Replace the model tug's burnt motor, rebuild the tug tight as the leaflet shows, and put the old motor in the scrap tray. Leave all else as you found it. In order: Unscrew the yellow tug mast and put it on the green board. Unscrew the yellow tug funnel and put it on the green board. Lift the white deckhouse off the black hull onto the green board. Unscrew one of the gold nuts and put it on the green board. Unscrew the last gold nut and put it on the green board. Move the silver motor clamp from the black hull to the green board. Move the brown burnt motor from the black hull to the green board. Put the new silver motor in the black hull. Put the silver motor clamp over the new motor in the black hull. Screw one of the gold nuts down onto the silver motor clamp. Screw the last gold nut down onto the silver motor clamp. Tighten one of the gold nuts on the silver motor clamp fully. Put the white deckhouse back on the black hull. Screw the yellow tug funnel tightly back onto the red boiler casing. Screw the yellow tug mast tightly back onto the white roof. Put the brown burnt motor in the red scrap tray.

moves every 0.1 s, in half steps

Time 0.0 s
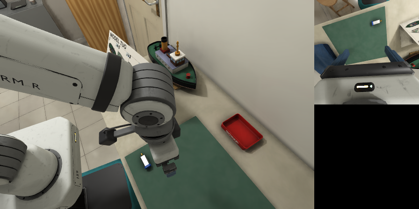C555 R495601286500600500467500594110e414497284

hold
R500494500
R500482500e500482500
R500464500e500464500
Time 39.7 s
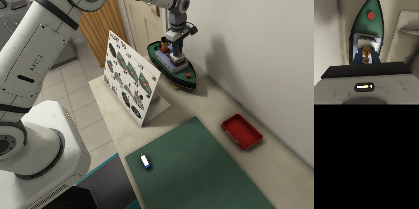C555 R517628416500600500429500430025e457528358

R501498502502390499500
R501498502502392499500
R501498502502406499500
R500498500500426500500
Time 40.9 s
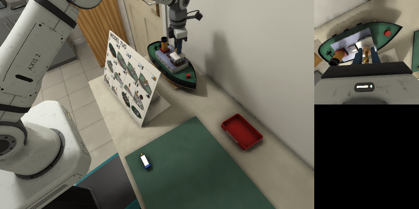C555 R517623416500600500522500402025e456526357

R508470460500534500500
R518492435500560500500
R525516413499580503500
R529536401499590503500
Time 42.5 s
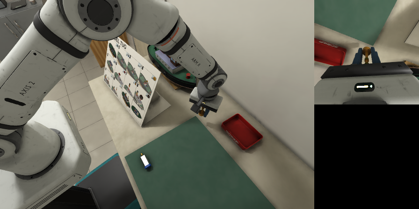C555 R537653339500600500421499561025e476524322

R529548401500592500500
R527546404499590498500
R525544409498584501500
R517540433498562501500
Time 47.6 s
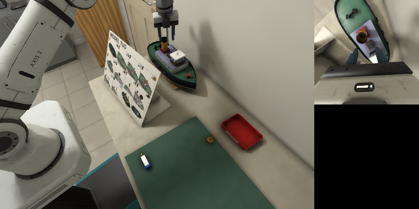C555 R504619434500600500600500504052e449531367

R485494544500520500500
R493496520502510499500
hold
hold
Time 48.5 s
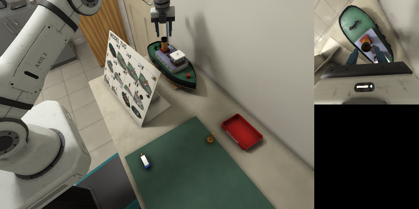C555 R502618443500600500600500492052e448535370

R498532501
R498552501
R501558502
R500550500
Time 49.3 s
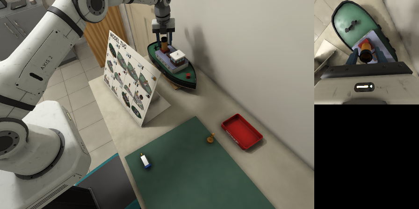C555 R501632443500600500600500492052e449541372

R500500500501500502469
hold
R500498500500500500500
hold
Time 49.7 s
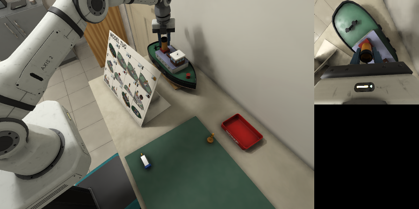C555 R501632443500600500600500492032e450542372

hold
hold
hold
hold
R503498501500474500500
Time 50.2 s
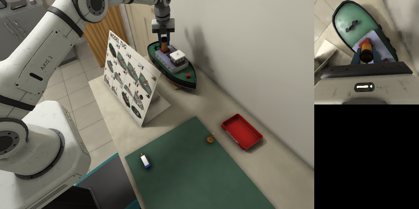C555 R501632443500600500600500493031e449542372

R503498501500444500500
R503498501500416500500
R503498501502400499500
R503498501502390499500
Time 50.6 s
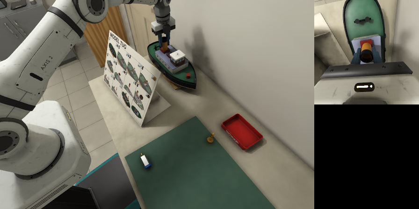C555 R501632443500600500586500551031e449542372

R503498501502388499500
R503498501502388499500
R503498501502388499500
R503498501502388499500
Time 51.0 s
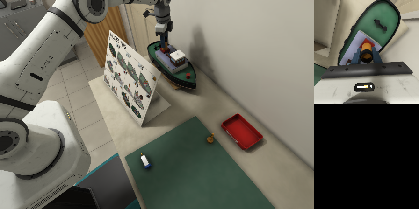C555 R501632443500600500524500597031e449542372

R503498501502388499500
R503498501503388501500
R503498501503388501500
R503498501503388501500
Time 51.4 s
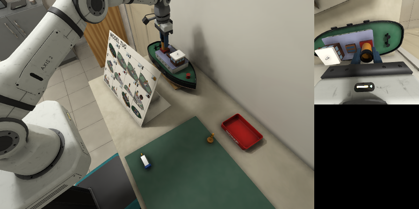C555 R501632443500600499448500586031e449542372

R503498501503388501500
R503498501503388501500
R503498501503388501500
R503498501503388501500
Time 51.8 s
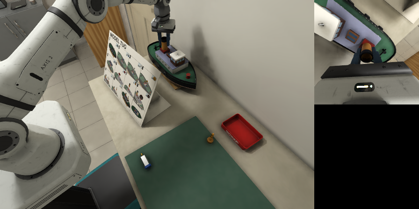C555 R501632443500600499403501524031e449542372

R503498501503388501500
R503498501503388501500
R503498501503388501500
R503498501503388501500
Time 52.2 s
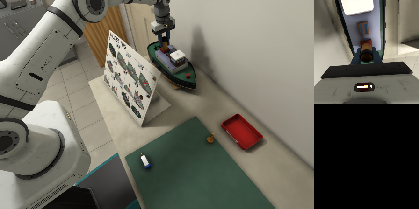C555 R501632443501600500415501448031e449542372

R503498501501388502500
R503498501501388502500
R502498499501388502500
R502498499501388502500
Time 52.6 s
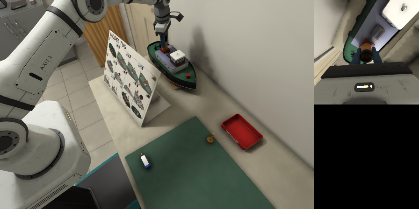C555 R501632443501600500477500403031e449541372

R503498501501392502500
R503498501501406502500
R502498499501426502515
R502498499501456502509
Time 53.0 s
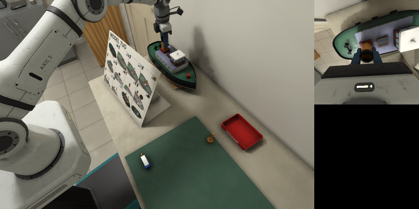C555 R501631443501600500536500407031e449541372

hold
hold
hold
hold
hold
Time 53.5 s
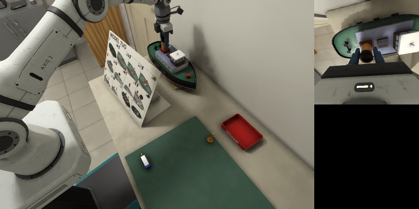C555 R501631443500600501539501408040e449541372

R500500500500526500500
R500500500500554500500
R500500500498582501500
R500498500498600501500
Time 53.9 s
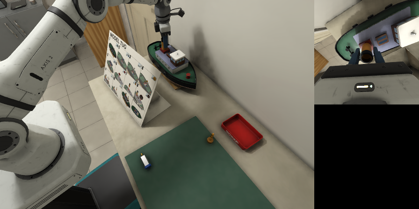C555 R501631443500600501515501401040e450542372

R500498500500608500500
R498498501500610500500
R500500500500610500500
R500500500498610501500
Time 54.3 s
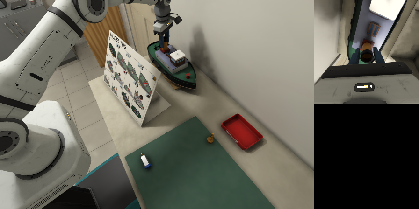C555 R501631443500600501435500424040e449542372

R499500498498610501500
R499498498500612500500
R500500500500612500500
R500500500500610500500
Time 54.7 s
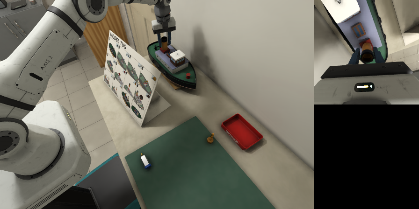C555 R501631443500600501401500484040e449541372

R500500500498610501500
R500498500498610501500
R498498501500610500500
R498500501500610500500
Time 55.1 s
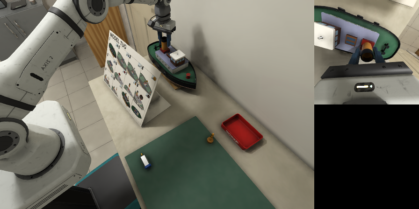C555 R501631443500600500425500566040e449542372

R499500498500610500500
R500500500500610500500
R500498500500610500500
R500498500500610500500
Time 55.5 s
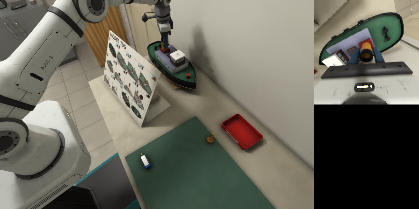C555 R501631443500600500484500599040e449542372

R500500500501612502500
R500500500501612502500
R500500500500610500500
R499498498498610501500
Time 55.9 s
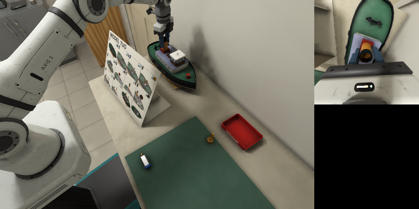C555 R501631443500600501559500581040e450542372

R499498498498610501500
R500500500500608500500
R500500500500592500500
R500498500500572500500
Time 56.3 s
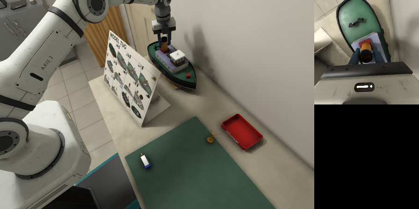C555 R501632443500600501598500517040e450542372

R500498500500542500500
hold
hold
R500500500500500500486
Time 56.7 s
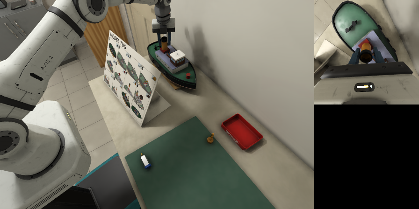C555 R501631443500600501600500492040e450542372

hold
hold
hold
R504498499500494500500
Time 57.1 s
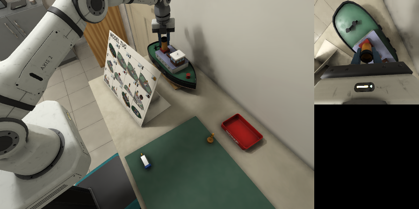C555 R501631443500600501600501492031e449542372

R504498499500474500500
R504498499500446500493
R504498499500418500504
R504498499502400499500
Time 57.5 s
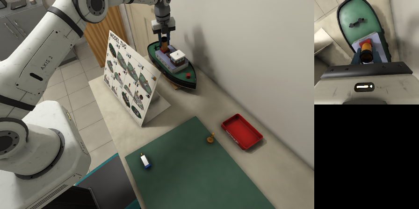C555 R501631443499600500597501525031e449542372

R504498499502390499500
R504498499502388499500
R504498499502388499500
R504498500502388499500
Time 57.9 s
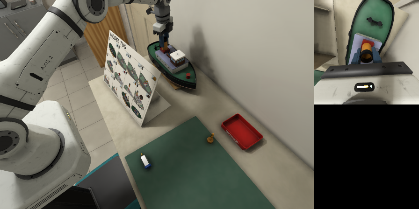C555 R501631443499600500551500586031e449542372

R504498500502388499500
R504498500502388499500
R504498500502388499500
R504498500503388501500
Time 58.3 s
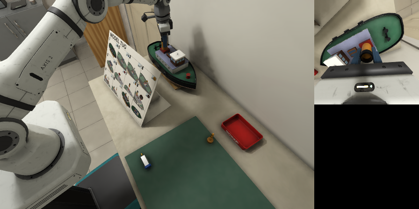C555 R501631443500600499485501599031e449542372

R504498500503388501500
R503498501503388501500
R503498501503388501500
R503498501503388501500
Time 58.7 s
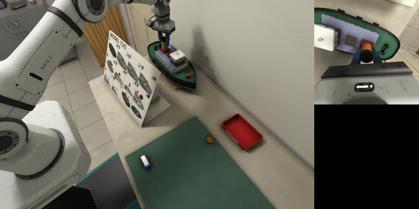C555 R501631443500600500414500551031e449542372

R503498501503388501500
R503498501503388501500
R503498501503388501500
R503498501501388502500
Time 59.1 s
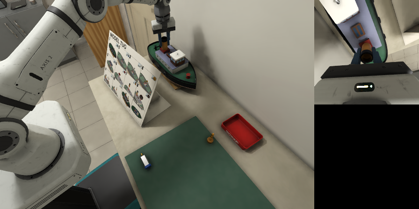C555 R501631443500600500403500475030e449541372

R503498501500388500500
R503498501502388499500
R503498501502388499500
R503498501502388499500
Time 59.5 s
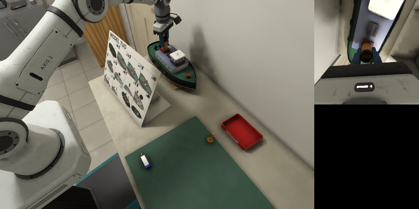C555 R501631443500600500449500414030e449541372

R503498501502388499500
R503498501502390499500
R503498501503404501500
R503498501503426501514
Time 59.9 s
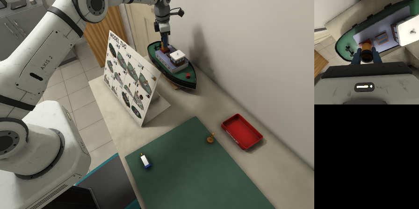C555 R501631443500600500521500402030e449542372

R502498499503458501509
hold
R500500500501496502500
R498500501500498500500
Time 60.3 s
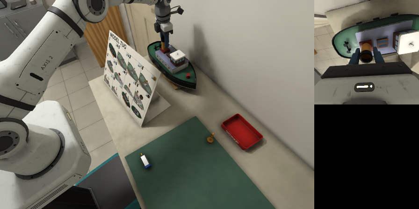C555 R501631443500600500539500408039e450542372

hold
hold
hold
hold
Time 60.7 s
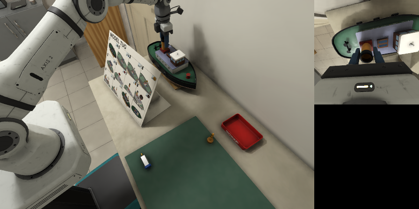C555 R501631443500600500540500408039e449542372

R500500500500526500500
R500498500500556500500
R500498500500584500500
R500500500500600500500
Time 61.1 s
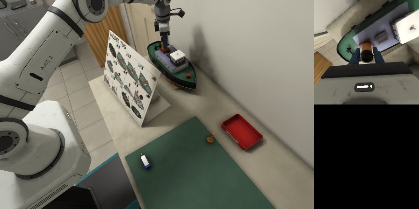C555 R501631443500600500497500400039e449541372

R500500500500608500500
R500500500498610501500
R500498500498610501500
R500500500500610500500
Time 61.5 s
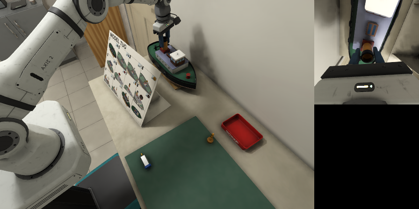C555 R501631443500600500427500431039e450542372

R499500498500610500500
R499500498500610500500
R500498500498610501500
R500498500498610501500
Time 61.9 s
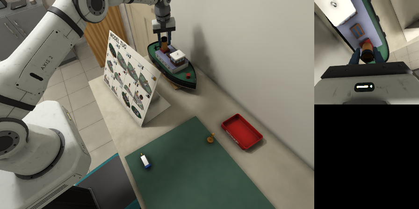C555 R501631443500600500400500503039e449542372

R500500500500610500500
R499500498500610500500
R498498501500612500500
R500498500500612500500
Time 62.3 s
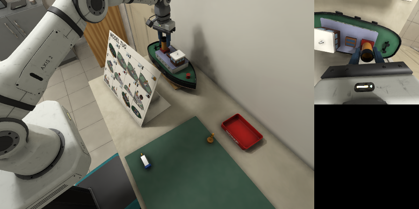C555 R501631443500600500432500573039e449542372

R500500500500610500500
R499500498501610502500
R500500500501610502500
R500498500498610501500
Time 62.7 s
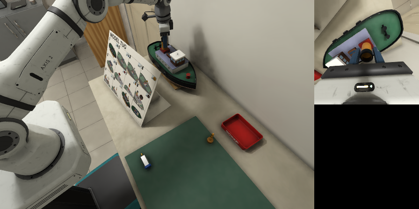C555 R501631443500600501503499600039e450541372

R500500500498610501500
R498500501500610500500
R499500498500610500500
R500498500500610500500
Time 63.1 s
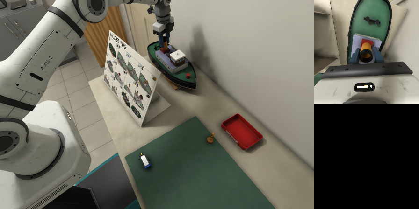C555 R501631443500600500573500568039e449542372

R500498500500610500500
R500500500500608500500
R500500500498594501500
R500500500498574501500
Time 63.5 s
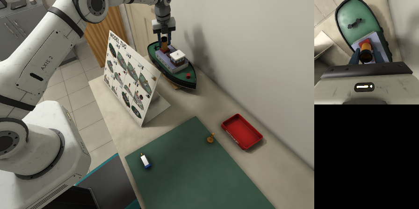C555 R501631443500600500600500504039e450542372

R500500500500542500500
hold
hold
R500498500500500500486
hold
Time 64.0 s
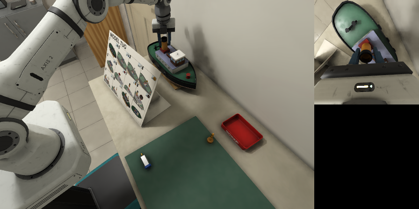C555 R501631443500600500600500492039e450542372

hold
hold
hold
hold
R502500499500496500491
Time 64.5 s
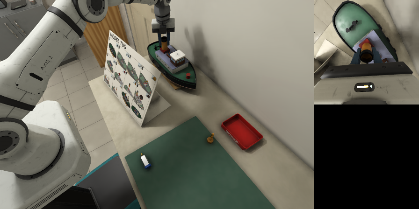C555 R501631443500600500600500492032e449542372

R502500499500474500500
R502500499500446500500
R502500499502418499500
R504500499502400499500
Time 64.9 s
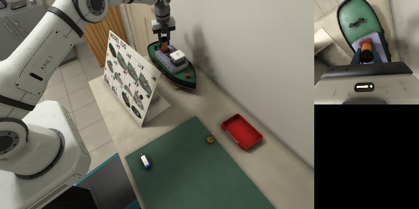C555 R501631443500600500597500525032e449542372

R504500499502390499500
R504500499502388499500
R504500500502388499500
R504500500502388499500
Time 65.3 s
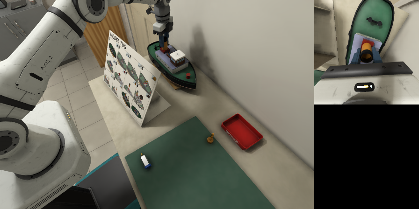C555 R501631443500600500560500580032e449542372

R504500500502388499500
R504500500503388501500
R504500500503388501500
R503500501503388501500
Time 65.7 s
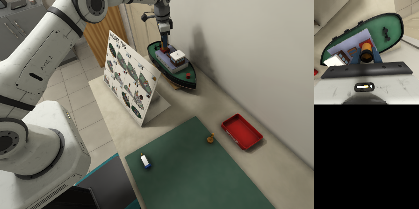C555 R501631443500600499476501597032e449542372

R503500501503388501500
R503500501503388501500
R503500501503388501500
R503500501503388501500
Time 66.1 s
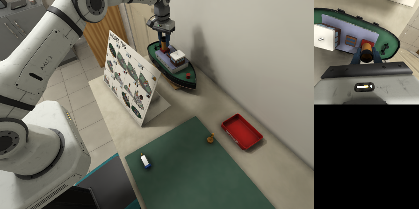C555 R501631443500600500420501559032e449541372

R503500501503388501500
R503500501503388501500
R503500501503386501500
R503500501501386502500
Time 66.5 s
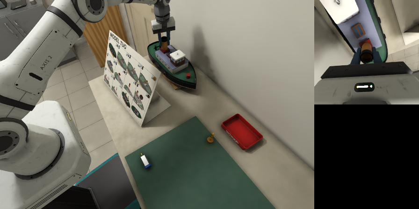C555 R501631443501600500403501475032e449541372

R503500501501388502500
R503500501501388502500
R503500501501388502500
R503500501501388502500
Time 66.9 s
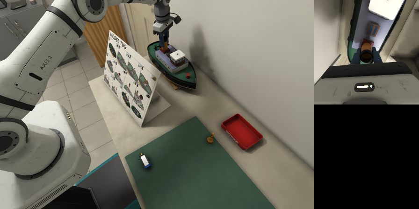C555 R501631443501600500442500419032e449541372

R503500501501388502500
R502500499501392502500
R502500499501406502500
R502500499501426502514
